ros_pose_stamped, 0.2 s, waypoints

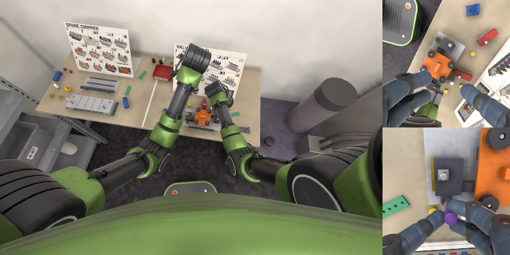R 555 -202 108, 13 6 -99, 15 99 8, 3, tips 0 -9 145, 12 11 147, -12 10 146. L 554 -36 349, -1 0 -100, 98 18 -1, 32, tips 0 25 146, 12 -24 146, -12 -24 147. Base. Head -4 67. Camera 93 -5 965, 39 -3 -92, -7 -100 0
right_pose: {position: {x: 0.5552, y: -0.2023, z: 0.1079}, orientation: {x: 0.078, y: 0.994, z: 0.034, w: 0.062}}
right_gripper: {position: 0.0025}
right_thumb: {thumb_x: 0.0000, thumb_y: -0.0091, thumb_z: 0.1454}
right_index: {index_x: 0.0115, index_y: 0.0111, index_z: 0.1470}
right_middle: {middle_x: -0.0115, middle_y: 0.0099, middle_z: 0.1461}
left_pose: {position: {x: 0.5538, y: -0.0361, z: 0.3490}, orientation: {x: -0.641, y: -0.767, z: 0.003, w: 0.005}}
left_gripper: {position: 0.0317}
left_thumb: {thumb_x: 0.0000, thumb_y: 0.0249, thumb_z: 0.1457}
left_index: {index_x: 0.0115, index_y: -0.0241, index_z: 0.1462}
left_middle: {middle_x: -0.0115, middle_y: -0.0236, middle_z: 0.1465}
base: {forward: 0.0000, left: 0.0000, turn_left: 0.000}
head: {pan: -0.072, tilt: 1.164}

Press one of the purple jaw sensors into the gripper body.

right_pose: {position: {x: 0.5534, y: -0.2018, z: 0.1013}, orientation: {x: 0.077, y: 0.994, z: 0.028, w: 0.079}}
right_gripper: {position: 0.0000}
right_thumb: {thumb_x: 0.0000, thumb_y: -0.0005, thumb_z: 0.1420}
right_index: {index_x: 0.0115, index_y: 0.0012, index_z: 0.1429}
right_middle: {middle_x: -0.0115, middle_y: 0.0040, middle_z: 0.1440}
left_pose: {position: {x: 0.5540, y: -0.0359, z: 0.3488}, orientation: {x: -0.641, y: -0.767, z: 0.003, w: 0.005}}
left_gripper: {position: 0.0320}
left_thumb: {thumb_x: 0.0000, thumb_y: 0.0254, thumb_z: 0.1457}
left_index: {index_x: 0.0115, index_y: -0.0234, index_z: 0.1461}
left_middle: {middle_x: -0.0115, middle_y: -0.0239, middle_z: 0.1466}
base: {forward: 0.0001, left: 0.0001, turn_left: 0.000}
